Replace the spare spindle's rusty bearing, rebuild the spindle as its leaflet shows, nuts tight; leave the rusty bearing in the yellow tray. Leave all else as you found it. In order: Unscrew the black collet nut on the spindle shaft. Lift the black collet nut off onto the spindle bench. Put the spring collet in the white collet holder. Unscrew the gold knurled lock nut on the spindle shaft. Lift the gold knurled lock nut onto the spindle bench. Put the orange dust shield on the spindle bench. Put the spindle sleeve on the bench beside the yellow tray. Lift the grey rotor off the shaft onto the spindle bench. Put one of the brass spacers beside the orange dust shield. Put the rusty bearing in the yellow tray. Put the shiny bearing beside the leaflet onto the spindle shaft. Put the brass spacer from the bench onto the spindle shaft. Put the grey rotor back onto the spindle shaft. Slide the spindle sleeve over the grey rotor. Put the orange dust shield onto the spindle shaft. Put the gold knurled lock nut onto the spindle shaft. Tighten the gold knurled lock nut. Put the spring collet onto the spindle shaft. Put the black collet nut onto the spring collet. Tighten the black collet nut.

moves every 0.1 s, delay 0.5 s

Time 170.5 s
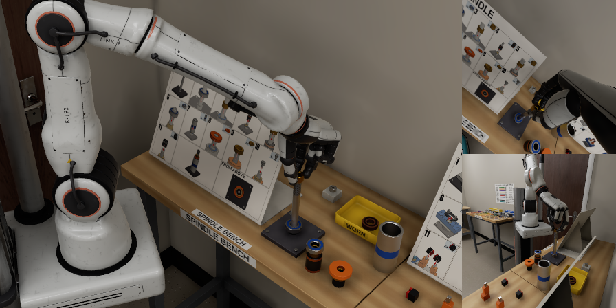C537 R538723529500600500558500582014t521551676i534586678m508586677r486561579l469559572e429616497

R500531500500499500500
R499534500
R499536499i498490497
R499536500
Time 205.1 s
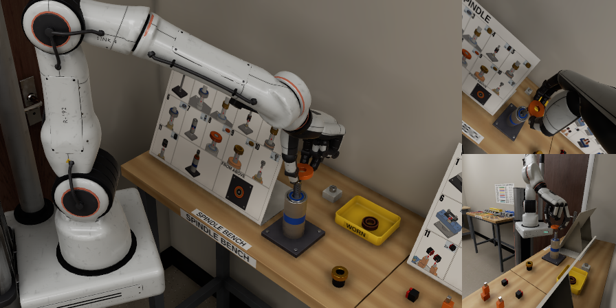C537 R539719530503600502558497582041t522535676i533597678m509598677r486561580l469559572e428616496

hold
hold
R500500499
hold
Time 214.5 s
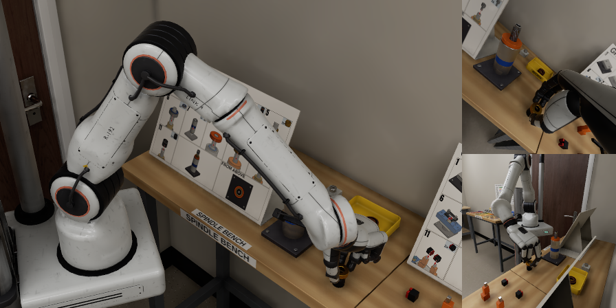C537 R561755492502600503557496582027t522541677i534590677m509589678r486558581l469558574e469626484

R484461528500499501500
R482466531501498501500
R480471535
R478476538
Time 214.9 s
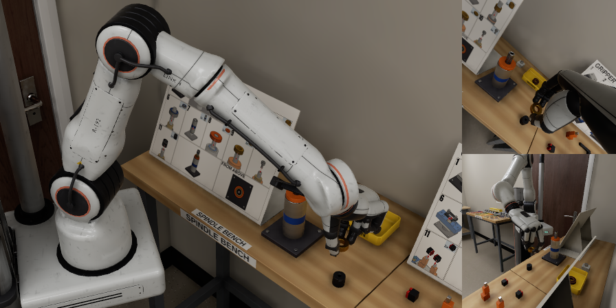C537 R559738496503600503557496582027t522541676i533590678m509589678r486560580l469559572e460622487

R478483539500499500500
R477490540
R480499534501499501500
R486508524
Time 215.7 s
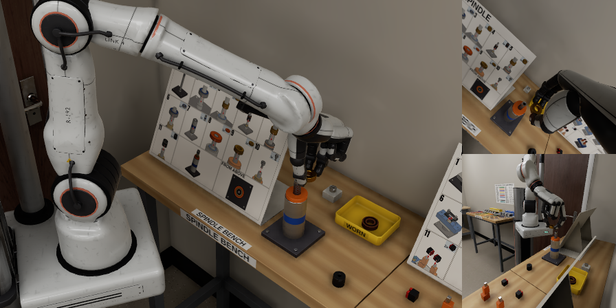C537 R541716526502600502554497584026t522542676i533590678m509589678r486561579l469559572e430616496

R500500499
hold
hold
R499500500
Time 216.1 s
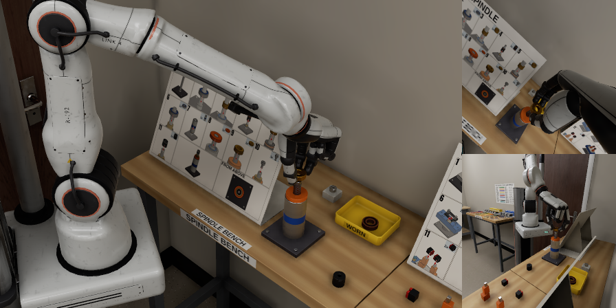C537 R538722530502600503553496584026t522542676i533590678m509589678r486561579l469559572e430616497

R500502499
R500503499
R499504499
R499505500
R499505500
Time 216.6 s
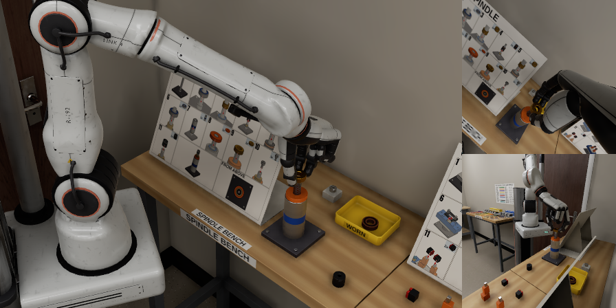C537 R538722530502600503553496584026t522542676i533590678m509589678r486561579l469559572e431616497

R499505500
R499505500
R500505500
R500505500
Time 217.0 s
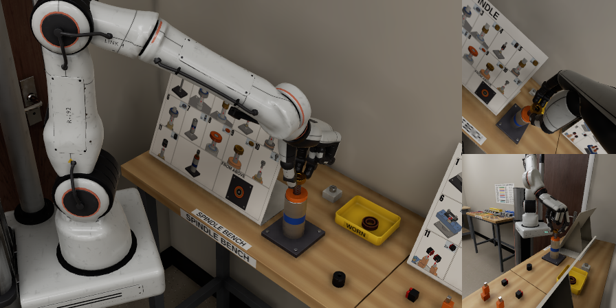C537 R538724530502600503553496584026t522542676i533590678m509589678r486561579l469559572e432616496

R499505500
R499505500
R499505499
R499505499
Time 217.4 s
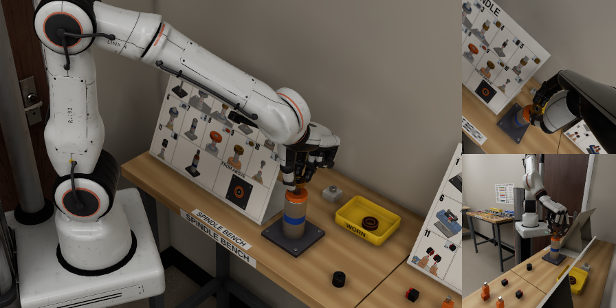C537 R538727530502600503553496584026t522541676i533589678m509589678r486561579l469559572e433616497

R499506500
R499505500
R499503500
R499499500
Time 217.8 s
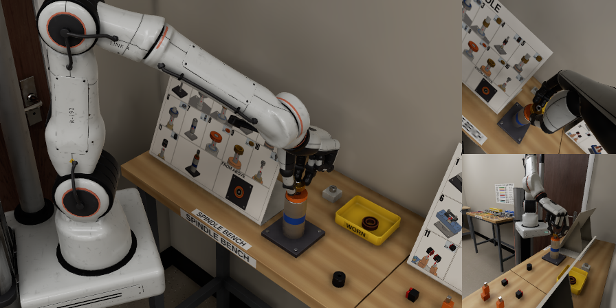C537 R539729530502600503553496584026t522541676i533589678m509589678r486561579l469559572e434616496

hold
hold
hold
hold
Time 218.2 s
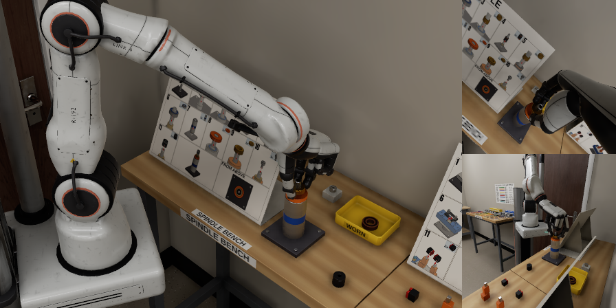C537 R539731530502600503553496584026t522541676i533589677m509589678r486561579l469559572e435616497

hold
R499499500500503500500
R499499500500507500500
R499500500500512500500
R499500500500516500500
R499499500500517500500
R499500500500518500500
R499500500499519500500t501517496m500489496
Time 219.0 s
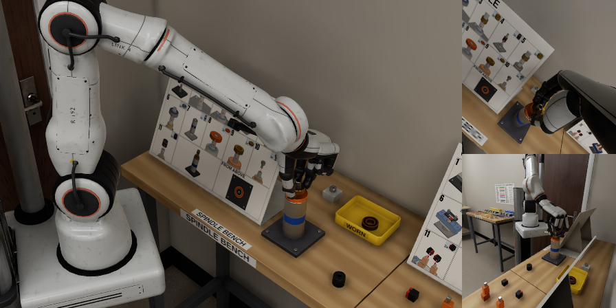C537 R539731530502600503558496582026t521541676i533589677m509589678r486561579l469559572e434616497

R499500500499518499500
R499500500499516499500
R499500500499514500500
R499500500500510500500
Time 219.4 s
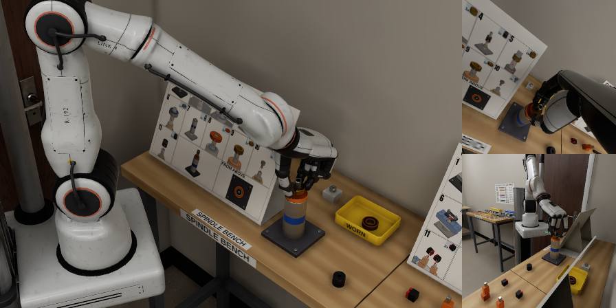C537 R538731530502600503576496565026t521541676i533589677m509589678r486561579l469559572e427616496

R499500500500506499500
hold
R499500500499501500500
hold
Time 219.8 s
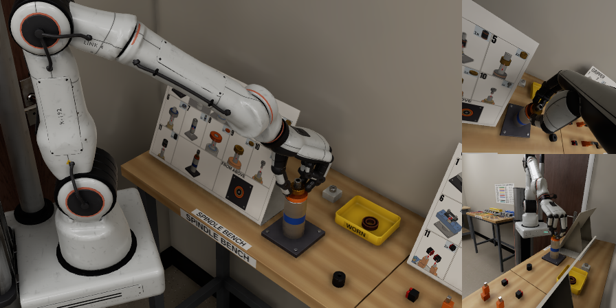C537 R538731530503600502589496546026t521541676i533589677m509589678r486561579l469559572e422616496

Rt503517496
Rt502513497i499496499m499491497
Rt501504499i500499500m500497499
Rt500499500i500501500m500501500
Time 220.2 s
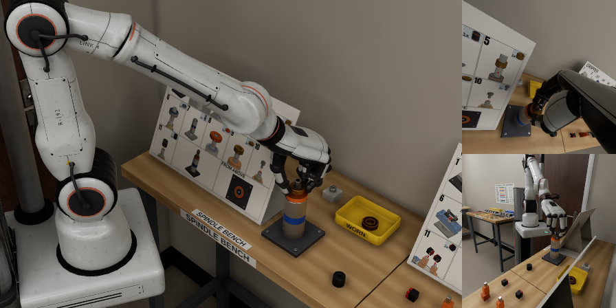C537 R538731530504600502592496539026t520541676i533589677m509589678r486561579l469559572e420616495

Rt500499500i500501500
Rt500498500i500502500m500502500
Rt500498500i500502500m500502500
Rt500495500i500506500m500507500r500499502l500499502
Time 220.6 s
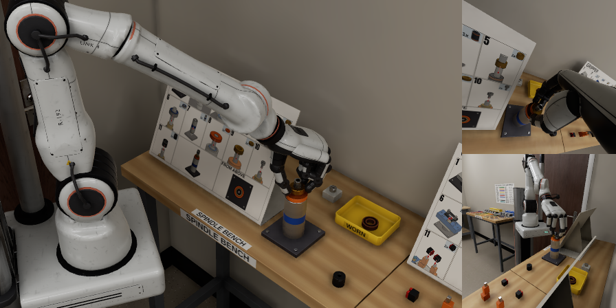C537 R538731530504600501592496539028t521540677i534590678m509590678r486561579l469559572e420616495

Rt500490500i500511500m500514499
Rt501486500i500516500m500516499r500497508l501497507
Rm500511500r500498505l501498505
Rr500498509l502497505
Rr500499507l501499506
Rr500499506
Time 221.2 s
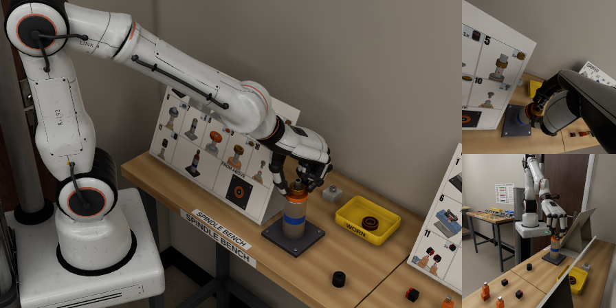C537 R538731530504600501592496539043t520534677i534597678m509599678r486560581l468558573e420616495

Rl500501504
hold
hold
hold
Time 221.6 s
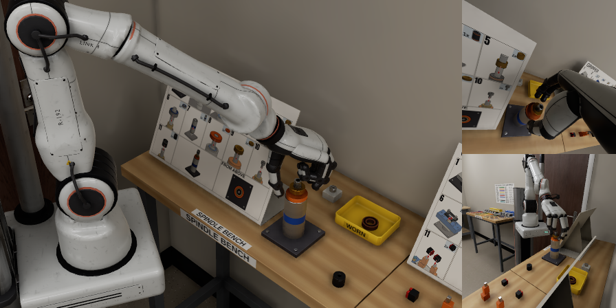C537 R538731530504600501592496539065t521523677i534609678m509610678r486557591l470555581e420616495

hold
R500500499500499500500
R500499499500494500500
R501499500501488500500
R502499501501484500500
R502499501501482500500
